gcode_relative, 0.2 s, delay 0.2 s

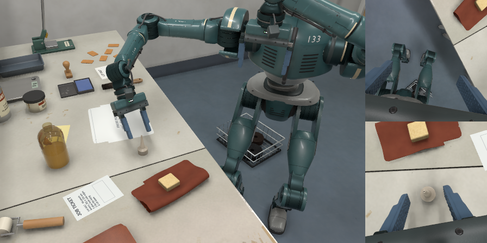R 454 -414 835, 31 45 -84, 83 -56 0, 58. L 346 -65 1093, 0 0 -100, 0 -100 0, 110. Camera 1182 9 1508, -75 -28 -60, -35 94 1

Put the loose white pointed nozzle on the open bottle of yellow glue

T1 G91 G1 X0.4 Y1.3 Z-19.6
